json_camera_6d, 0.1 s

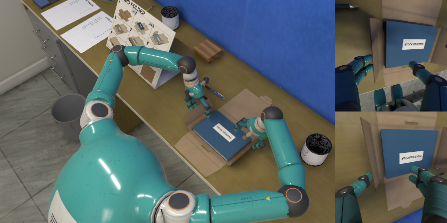R 317 102 1417, -16 36 92, -62 -76 19, 79, tips 0 -48 146, 12 48 147, -12 48 147. L 140 -2 1506, 28 76 59, 58 35 -74, 78, tips 0 49 145, 12 -47 146, -12 -47 147. Base. Camera 1302, -7 -60 -80
{"right": {"position": [0.317, 0.102, 1.417], "rotation": [-0.768, 0.539, -0.345, -0.620, -0.760, 0.194], "gripper": 0.079, "thumb": [0.000, -0.048, 0.146], "index": [0.012, 0.048, 0.147], "middle": [-0.012, 0.048, 0.147]}, "left": {"position": [0.140, -0.002, 1.506], "rotation": [0.767, -0.545, 0.338, 0.576, 0.354, -0.737], "gripper": 0.078, "thumb": [0.000, 0.049, 0.145], "index": [0.012, -0.047, 0.146], "middle": [-0.012, -0.047, 0.147]}, "base": [0.000, 0.000, 0.000]}

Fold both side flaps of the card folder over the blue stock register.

{"right": {"position": [0.314, 0.098, 1.418], "rotation": [-0.769, 0.539, -0.344, -0.619, -0.761, 0.193], "gripper": 0.078, "thumb": [0.000, -0.047, 0.146], "index": [0.012, 0.048, 0.147], "middle": [-0.012, 0.048, 0.147]}, "left": {"position": [0.143, 0.000, 1.500], "rotation": [0.767, -0.545, 0.338, 0.575, 0.353, -0.738], "gripper": 0.077, "thumb": [0.000, 0.049, 0.145], "index": [0.012, -0.045, 0.147], "middle": [-0.012, -0.045, 0.147]}, "base": [0.000, 0.000, 0.000]}
